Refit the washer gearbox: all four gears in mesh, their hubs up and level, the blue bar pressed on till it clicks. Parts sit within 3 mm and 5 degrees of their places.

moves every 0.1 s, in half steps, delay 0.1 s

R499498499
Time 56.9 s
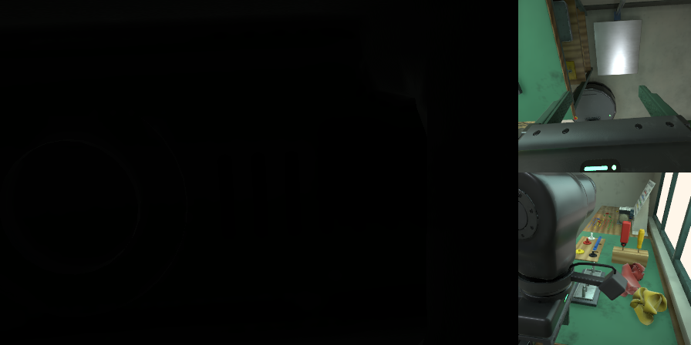C543 R631654399500600500588500453110e567549351

B500503500
B500509500
B500518500
B500528500
B500537500
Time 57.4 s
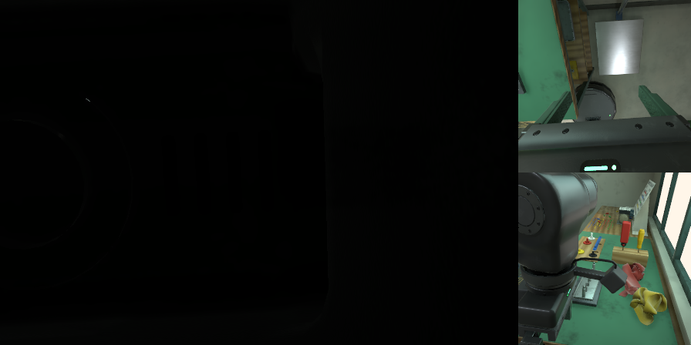C543 R624654402500600500588500453110e560549355

B500545500
B500551500
B500557500
B500562500
B500565500
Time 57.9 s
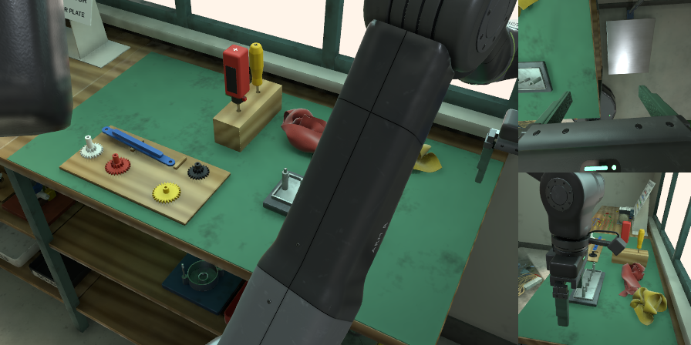C543 R598654416500600500588500453110e534549368

B500567500
B500568500
B500568500
B500566500
B500563500
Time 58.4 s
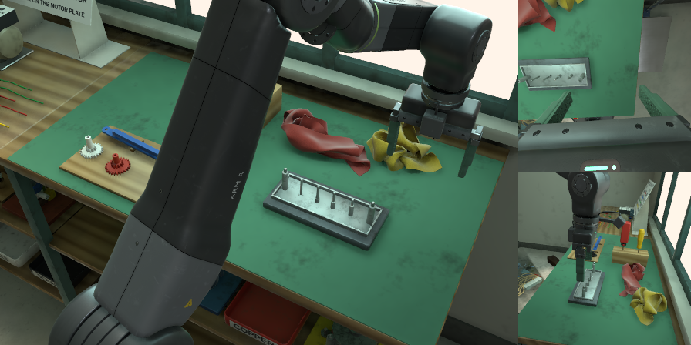C543 R565654433500600500588500453110e501549386

B500559500
B500553500
B500547500
B500539500
B500531500
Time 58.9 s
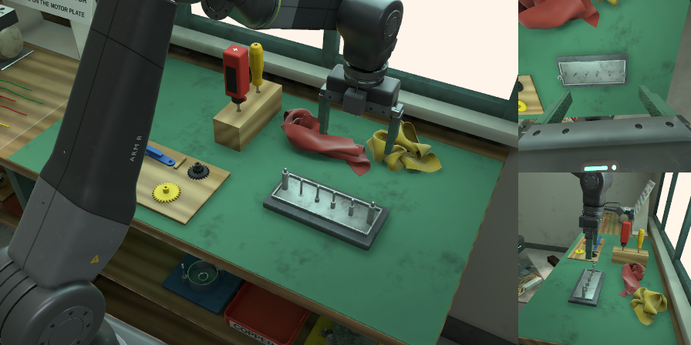C543 R540654447500600500588500453110e477549399

B500522501
B500513500
hold
hold
hold
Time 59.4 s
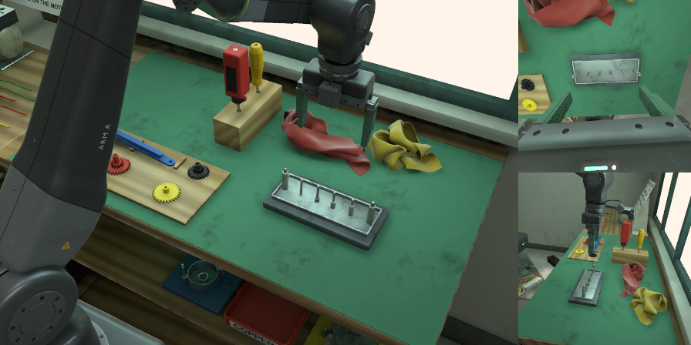C543 R535654449500600500588500453110e471549402

hold
hold
R490498501500502500500
R480498502500506500500
R466498504500512500500
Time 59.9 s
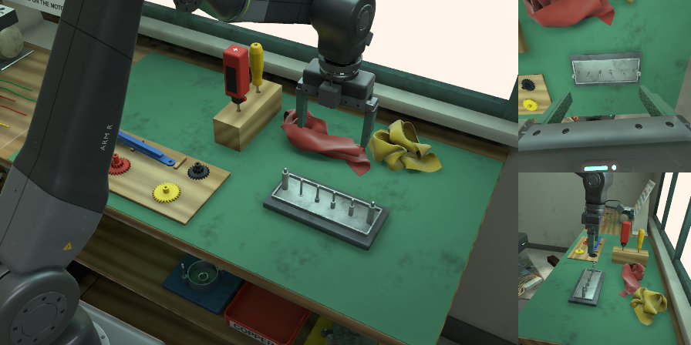C543 R533654450500600500587500451110e470548401

R450498505500518500496
R430500509500526500500
R417500513500530500493
R413502517500532500500
R411504518500534500500
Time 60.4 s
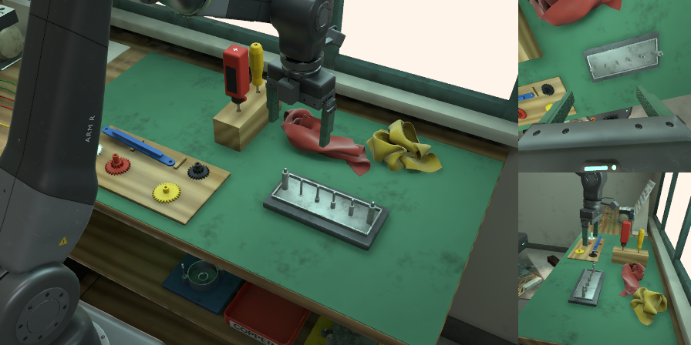C543 R515655453500600500573500431103e459543400

R410504520500534500500
R408502521500532500496
R410504520501532501500
R413506523501534501497
R413506523500534500500
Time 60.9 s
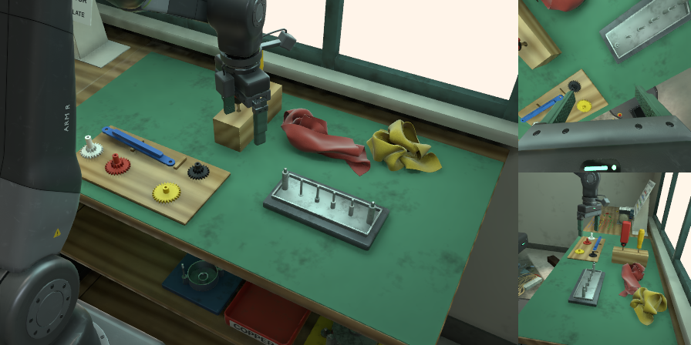C543 R490656459500600500547500412096e447540400

R412506525500534500500
R412506525501534501500
R414506527501534501495
R414508527501532501500
R414508530501532501500
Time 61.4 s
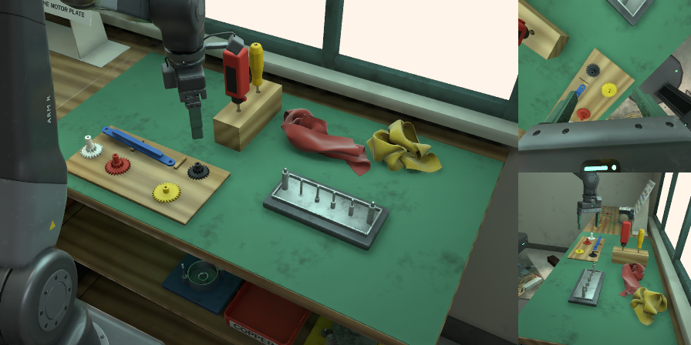C543 R466659467500600500517500401091e437539403

R415508534500534500500
R416508535500534500496
R415508534501534501500
R413506533501534501497
R416508533501534501500
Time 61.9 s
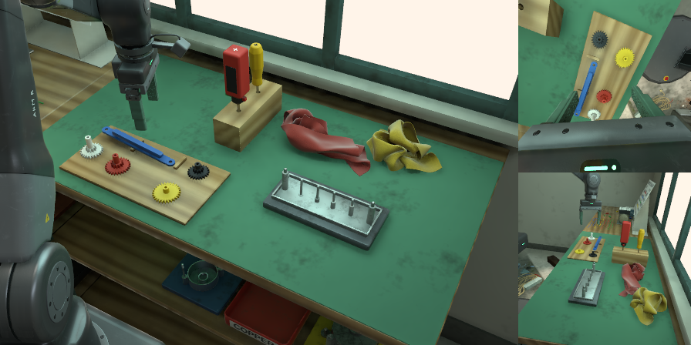C543 R442661477501600500484500401084e427542408

R418508534501532501500
R419508533501532501500
R423510532500532500496
R436508528500526500500
R451506523501520501500
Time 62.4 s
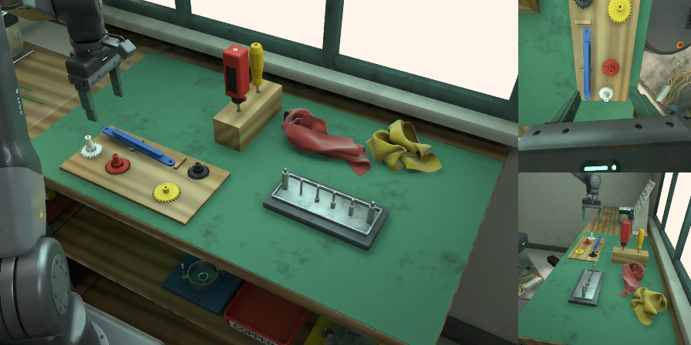C543 R421664486501600499456500410080e417547414

R467502514501514501500
R481500506500508500500
R491498502501504501500
hold
hold
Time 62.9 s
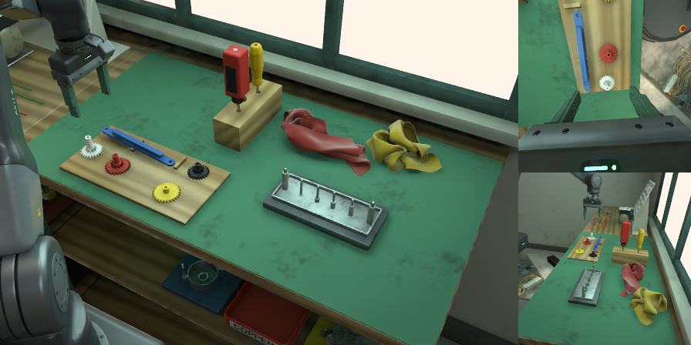C543 R415665489500600500449500414080e414548416

R502498496500500500500
R500500497500500500494
R494506500
R487516504500500500477
R475536509
R467554514500500500468
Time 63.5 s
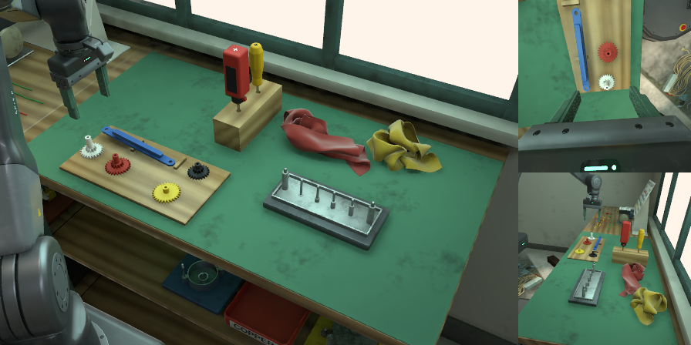C543 R413668489500600500449500414061e412551419

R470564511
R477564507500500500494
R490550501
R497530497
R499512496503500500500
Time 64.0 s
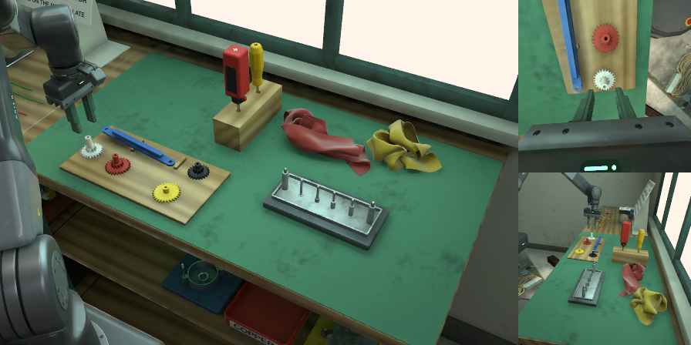C543 R407684492500600499449499414034e408559427

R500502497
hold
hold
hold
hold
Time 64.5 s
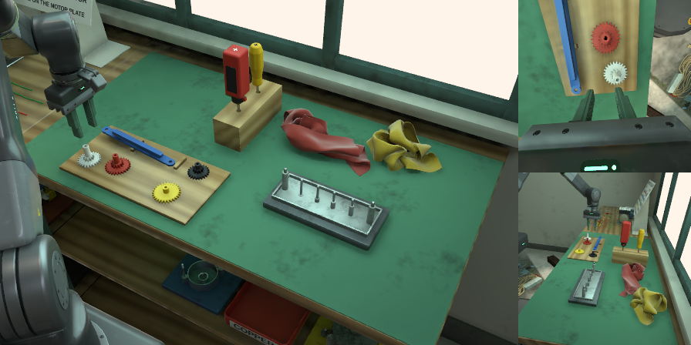C543 R407685492500600500449500414034e407559427

R502496496
hold
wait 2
R500498492
R499500484500500500497
R499506472
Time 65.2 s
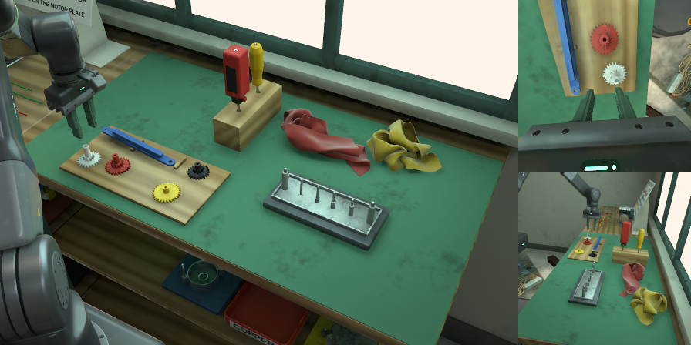C543 R407685490500600500449500414034e408558426

R499514463
R499516472
R501512486
R502506493
hold
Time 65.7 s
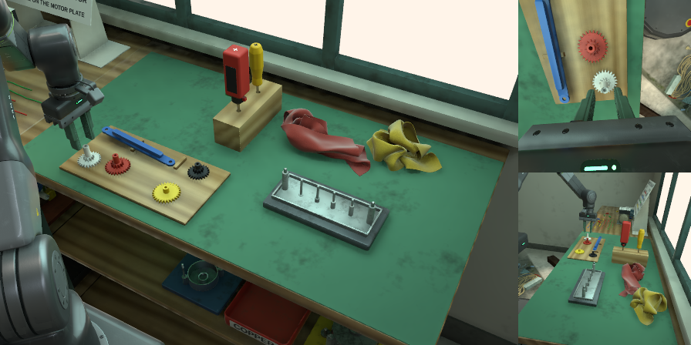C543 R407688485500600500449500414031e407558426

hold
hold
R501502499
R501510499500500500495
R500520497
R500526497501500501493
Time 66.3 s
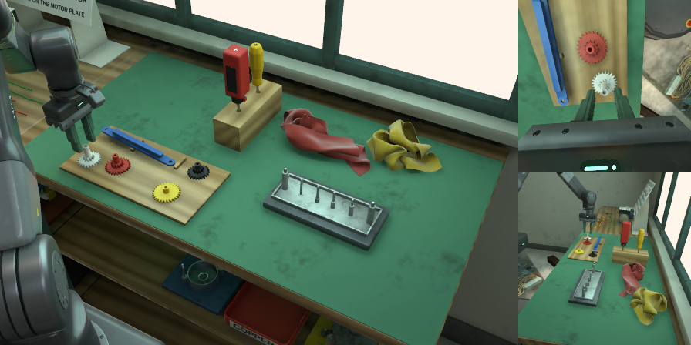C543 R407691485501600500449500414026e406559427

R501520499
R503512497
hold
R500500497
R500498497500500500476
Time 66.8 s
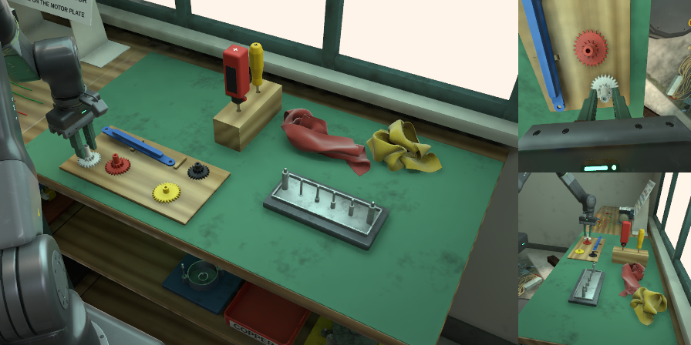C543 R407694485500600500449500414024e406561429

hold
hold
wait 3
R501492499
R503482497
R510466496
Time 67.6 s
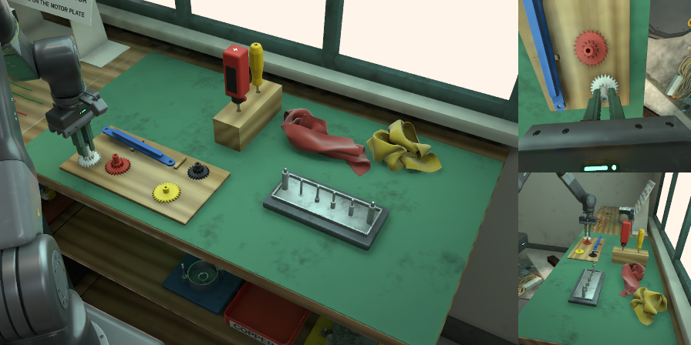C543 R407693485500600500449500414012e406560428

R517452495
R534442490
R550440484
R563442480
R570448479
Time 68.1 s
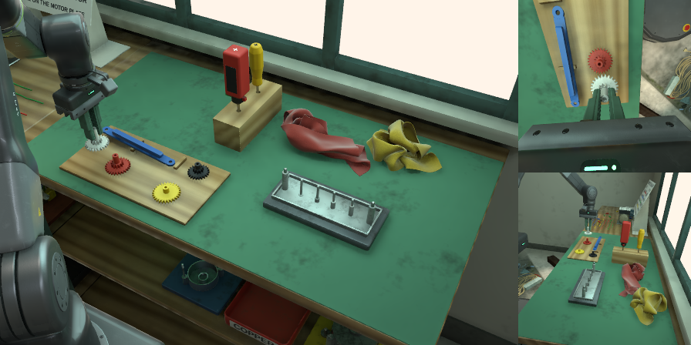C543 R418678482500600500449500414012e414551419

R575456478
R579462477
R582468477
R585472474
R585476474
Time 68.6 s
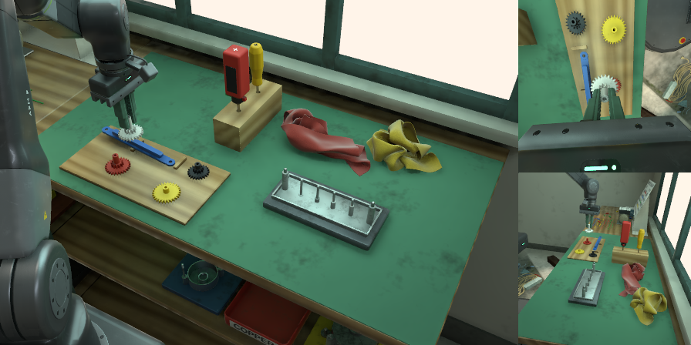C543 R440668476500600500449500414012e426544412

R585480474
R586484476
R588488475
R589490473
R589490470
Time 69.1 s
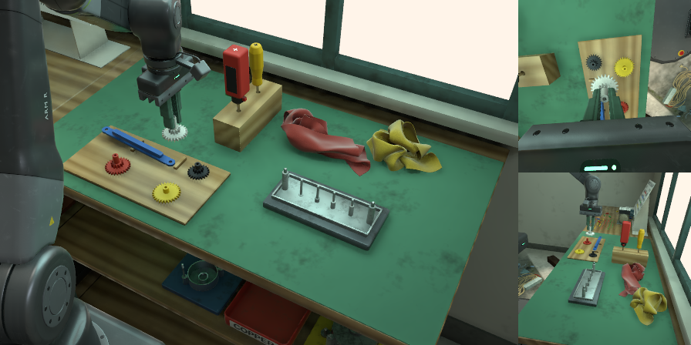C543 R464664470499600500449500414012e437542408

R589492470
R589494473
R588498475
R585500474
R586504473
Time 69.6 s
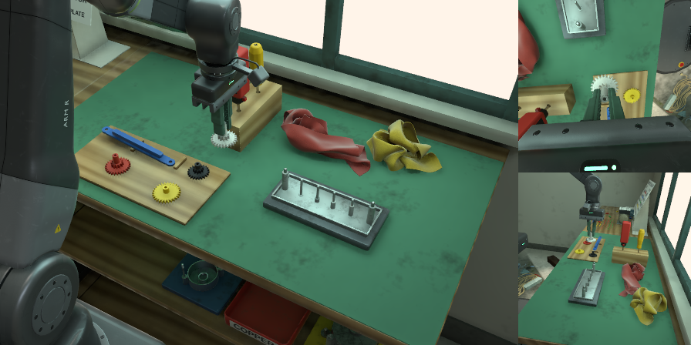C543 R489664463499600500449500414012e449543406

R588508472
R586512473
R583514476
R580520479
R572526481
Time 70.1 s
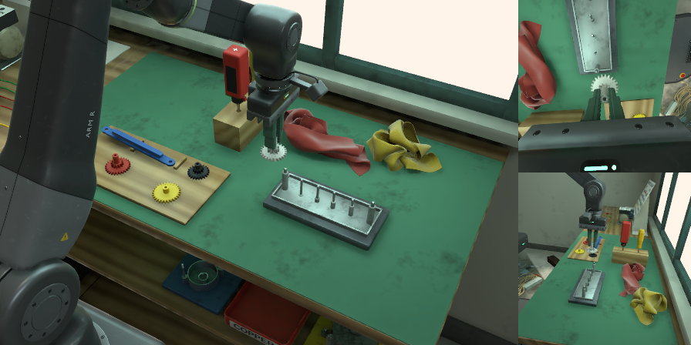C543 R513668457499600500449500414012e462548407

R556532484
R537534488
R517526492
R504518496
hold
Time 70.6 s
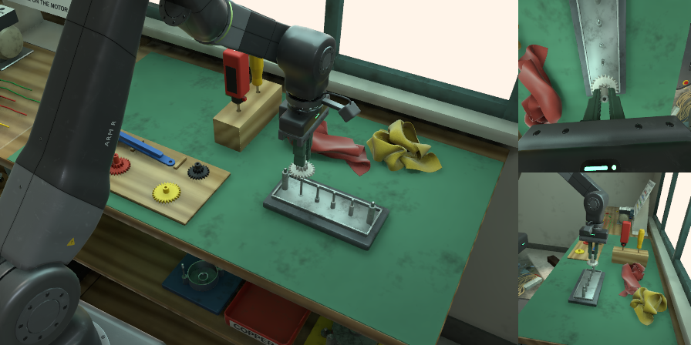C543 R522676454500600500449500414012e470554410

R499502499
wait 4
R497498500
hold
hold
hold
R497502497
R499506496
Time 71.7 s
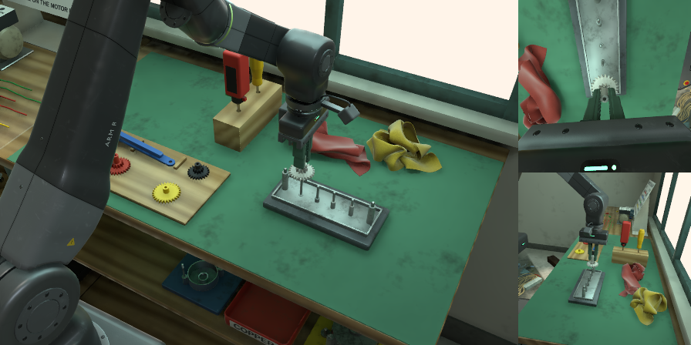C543 R522676454500600500449500414012e470554411

R500514497
R500518497
R499514499
R499508499
hold
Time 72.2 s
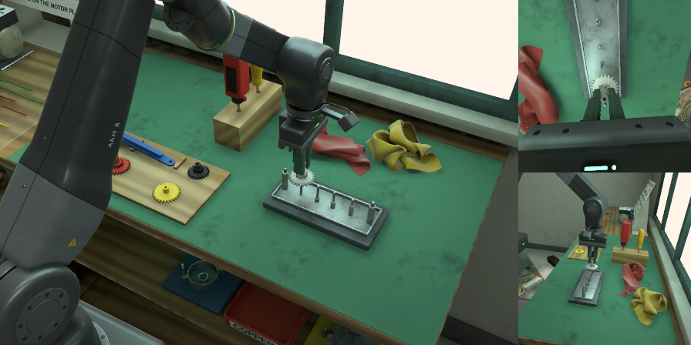C543 R522680454500600500449500414012e471555412

hold
hold
R500498500
hold
R500502500
R500506500
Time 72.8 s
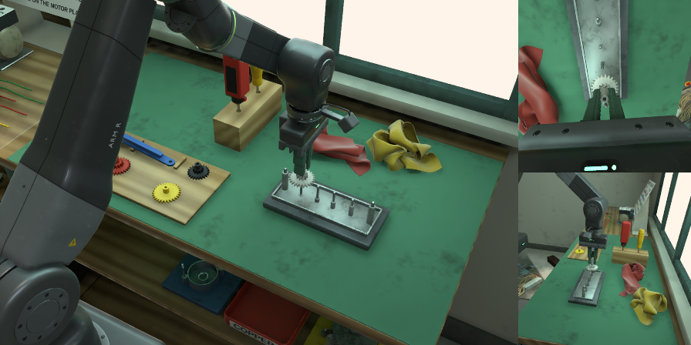C543 R522681454500600500449500414012e471556412

R500510500
R497510500
R499510499
R499508499
R499508499
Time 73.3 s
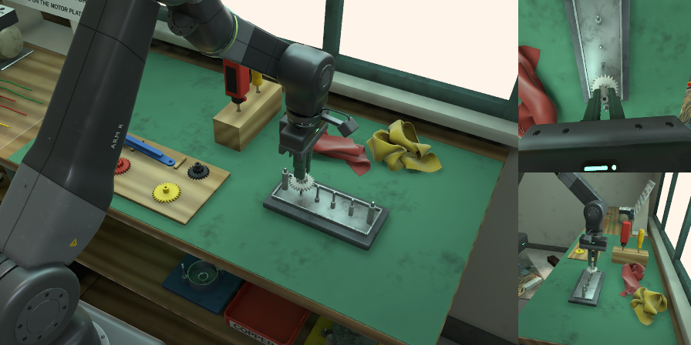C543 R522683454500600500449500414012e472558414

R499508499
R497508497
R496508498
R497508500
R499508499
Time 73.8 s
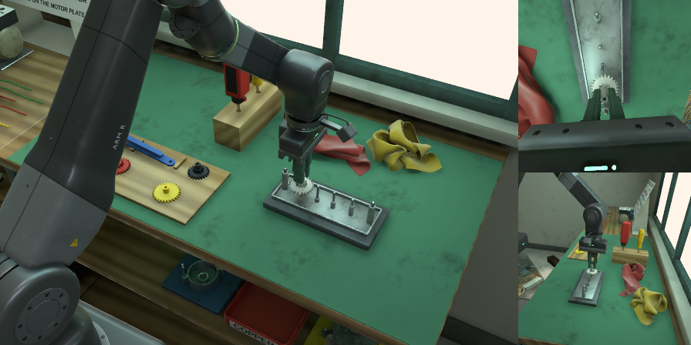C543 R522686454500600500449500414012e473559415

R499508499
R499508499
R499508499
R499508499
R499508499
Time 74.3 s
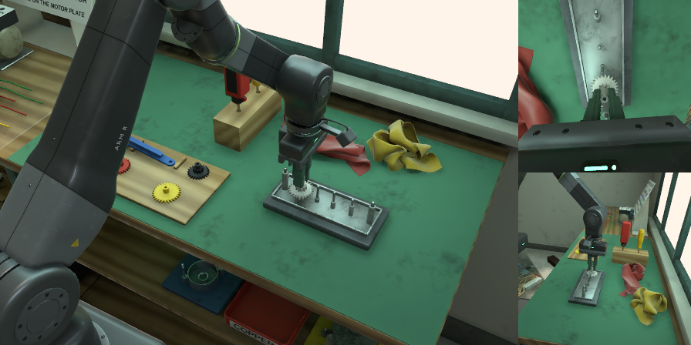C543 R522689454500600500449500414012e474560416

R499510499
R499510499
R499510499
R497508500
R499498499
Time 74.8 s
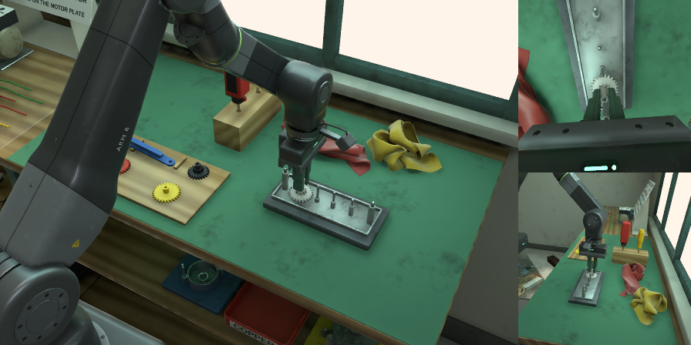C543 R522691454500600500449500414012e475562417

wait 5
R499498499500500500518
hold
hold
hold
hold
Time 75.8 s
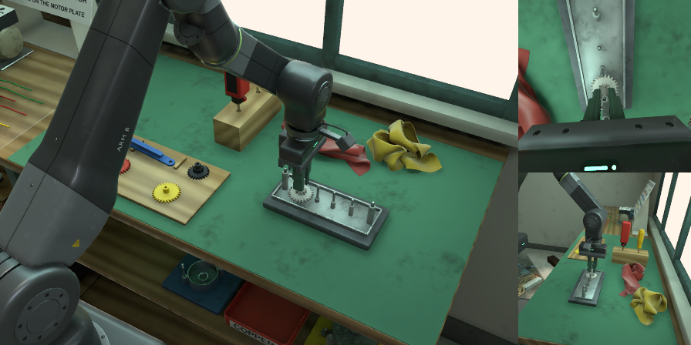C543 R522691454500600500449500414029e475561417

hold
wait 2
R497492500
R497482500
R490468501
R477456505
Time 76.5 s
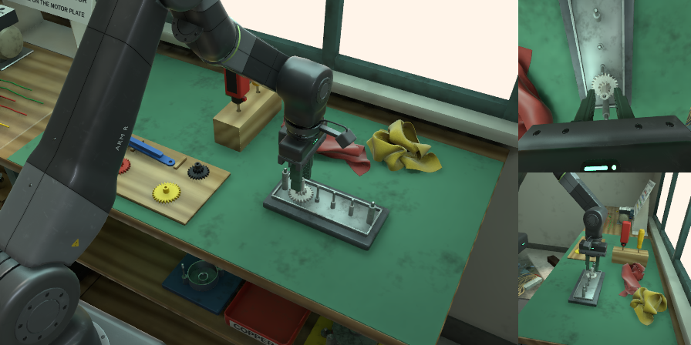C543 R521687454500600500449500414030e473559415

R456448511
R436448515
R424456517
R417464519
R414474521
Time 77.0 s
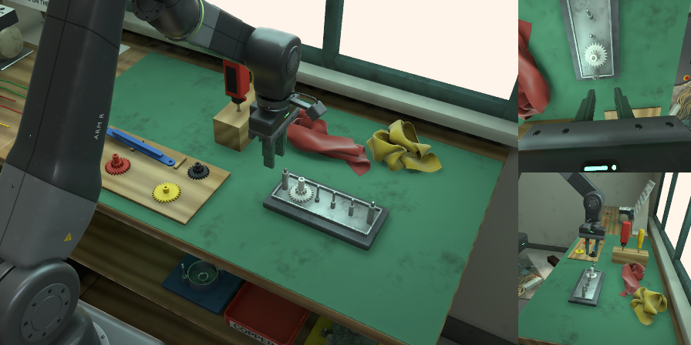C543 R504675459500600500449500414030e460550411

R413480523
R413484523
R414486521
R413490520
R410494522
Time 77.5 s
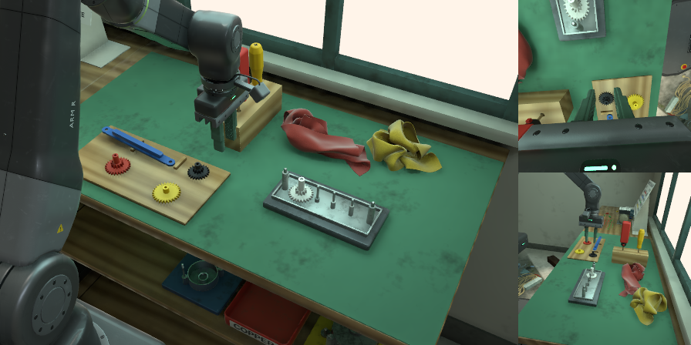C543 R480671465500600500449500414030e446545410

R410500522
R411504524
R411506524
R410510522
R413512520
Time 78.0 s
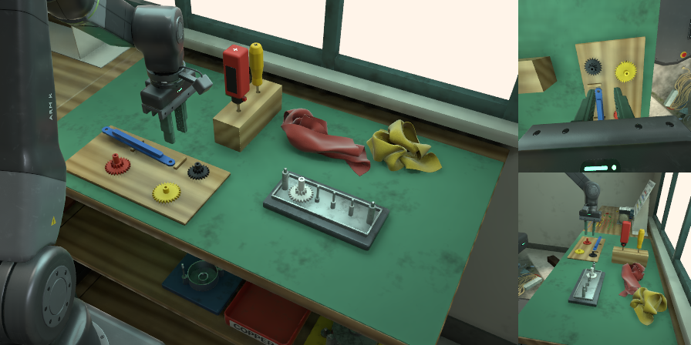C543 R455672472500600500449500414030e433545413

R414514518
R416520517
R417528516
R421538517
R430544518
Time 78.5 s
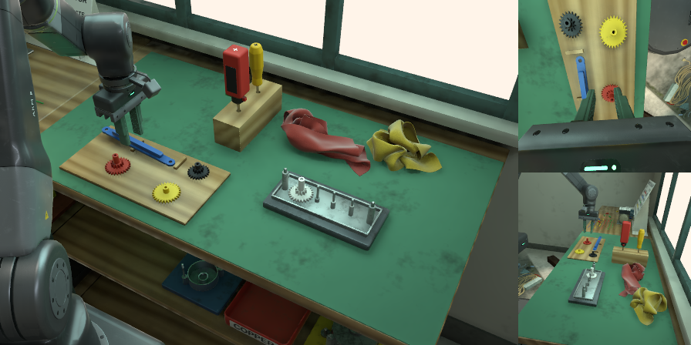C543 R432680477500600500449500414030e421550419

R448546512
R470540506
R487528501
R496518498
R500508497
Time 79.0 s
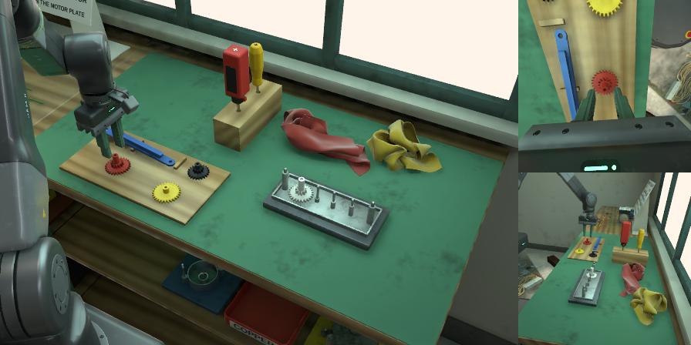C543 R424689480500600500449500414030e416555425

hold
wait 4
R503498497
hold
hold
hold
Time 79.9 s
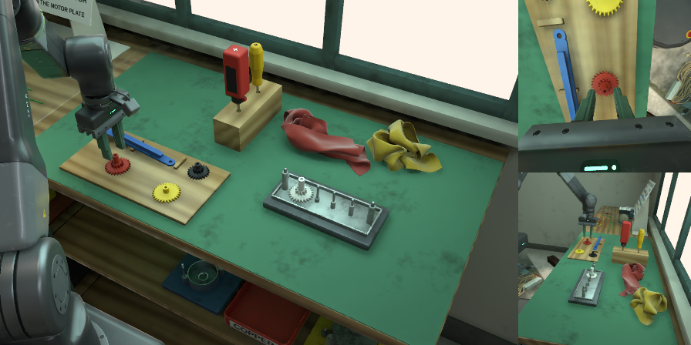C543 R424690480500600500449500414030e416556426

R502502496
R502506496500500500495
R502516496
R502524496500500500494
R502522496
R502512496
